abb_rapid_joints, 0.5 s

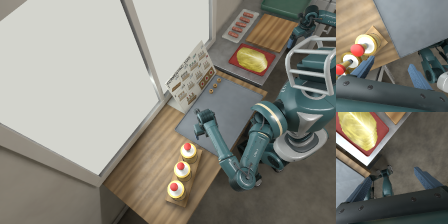R joints 100 73 -81 115 -79 105 -127, 379 -335 285, 0 0 -100, -17 -99 0, 110. L joints 77 126 -61 132 -72 99 -6, 183 464 280, 0 0 -100, -25 -97 0, 88. Torso joints 394. Base. Camera -214 710 1400, 49 -11 -87, -49 -86 -16
T_ROB_R: MoveAbsJ [99.8,73.2,-80.9,115.2,-79.3,105.3,-126.5], vmax, fine, tool0;
T_ROB_R: g_MoveTo 110.0;
T_ROB_L: MoveAbsJ [76.9,126.2,-60.5,131.6,-71.7,98.6,-5.8], vmax, fine, tool0;
T_ROB_L: g_MoveTo 87.7;
Set_torso [393.7];
Set_base [0.0,0.0,0.0];

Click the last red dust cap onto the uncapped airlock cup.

T_ROB_R: MoveAbsJ [99.8,73.3,-80.9,115.3,-79.3,105.2,-126.6], vmax, fine, tool0;
T_ROB_L: MoveAbsJ [74.7,127.1,-52.1,140.1,-64.0,98.6,3.5], vmax, fine, tool0;
